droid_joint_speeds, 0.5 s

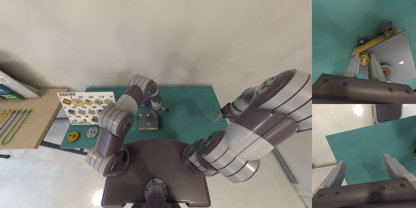R joints 45 -6 34 112 0 40 -45, 267 -393 305, 0 0 -100, 0 100 0, 94. L joints -28 47 28 84 0 21 80, 423 -6 80, 0 0 -100, -79 62 -1, 25. Torso joints 867. Base. Head 0 57. Camera 13 -1 870, 54 0 -84, 0 -100 0

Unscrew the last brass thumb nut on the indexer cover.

[0.00, 0.00, 0.00, 0.00, 0.00, 0.00, 0.00, 0.00, 0.00, 0.00, 0.00, 0.00, -0.01, 0.00, 2.21, 0.76, 0.000, 0.000, 0.000, 0.000, 0.00, 0.00]
